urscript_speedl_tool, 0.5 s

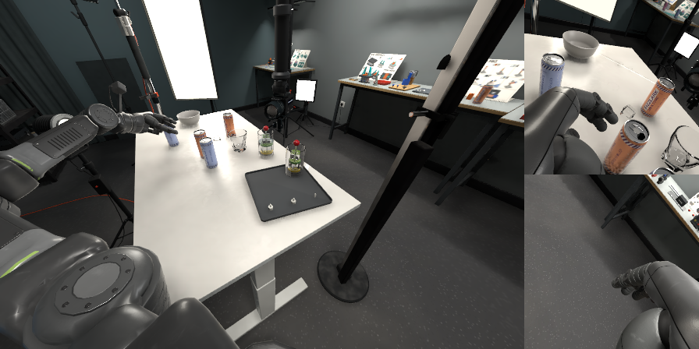R 542 161 -104, 0 100 0, 63 0 77, 96, tips 15 -12 123, 21 106 124, 4 106 125, -13 107 122, -28 104 102. L -352 263 635, 74 57 36, 43 0 -90, 66, tips 15 -6 124, 24 -87 125, 6 -87 125, -10 -40 65, -21 -39 59. Base. Head 39 36. Camera 462, -3 62 78, 100 4 0

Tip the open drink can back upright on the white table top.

speedl(in_tool([0.000, 0.000, 0.000, 0.00, 0.00, 0.00]), a=5) # right
rq_move(0) # right
set_thumb([0.000, 0.000, 0.000]) # right
set_index([0.000, 0.000, 0.000]) # right
set_middle([0.000, 0.000, 0.000]) # right
set_ring([0.000, 0.000, 0.000]) # right
set_little([0.000, 0.000, 0.000]) # right
speedl(in_tool([0.001, 0.001, 0.003, 0.00, 0.00, 0.00]), a=5) # left
rq_move(79) # left
set_thumb([0.000, 0.000, 0.000]) # left
set_index([0.000, 0.000, 0.000]) # left
set_middle([0.000, 0.000, 0.000]) # left
set_ring([0.000, 0.000, 0.000]) # left
set_little([0.000, 0.000, 0.000]) # left
set_base([0.000, 0.000, 0.000])
set_head([0.00, 0.00])
